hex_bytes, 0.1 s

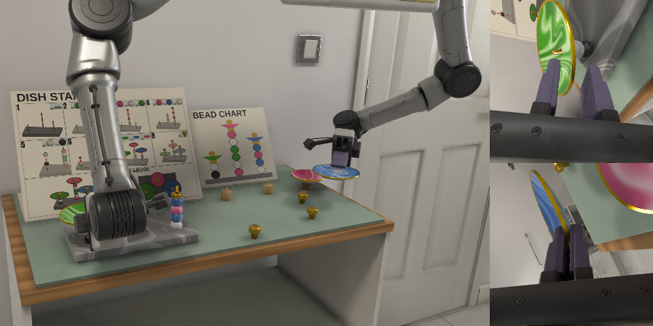R 271 388 1293, -26 44 -86, 12 90 42, 4. L -248 390 852, -41 46 79, 22 89 -40, 26. Base. Camera 1304, 2 29 96, 100 -5 0

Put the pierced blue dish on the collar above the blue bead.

800800800800800800FFF8897F77AA80181980DB98800800800
